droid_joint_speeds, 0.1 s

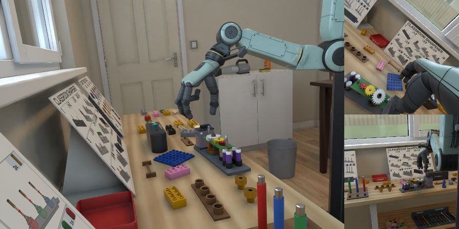R joints 30 -3 115 12 -78 -18, 508 -174 144, 0 0 -100, 99 -17 0, 63, tips 19 15 149, 31 97 150, 8 97 150, -13 49 80. Torso joints 690. Base. Camera 955 542 325, -42 -88 -21, -89 45 -9

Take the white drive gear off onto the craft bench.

[-0.14, -0.18, 0.04, -0.07, 0.15, 0.10, 0.49, 0.000, -0.055, 0.010, 0.000, 0.014, 0.000, 0.000, 0.023, 0.010, 0.000, -0.010, 0.010, 0.000, 0.000, 0.000, 0.00]
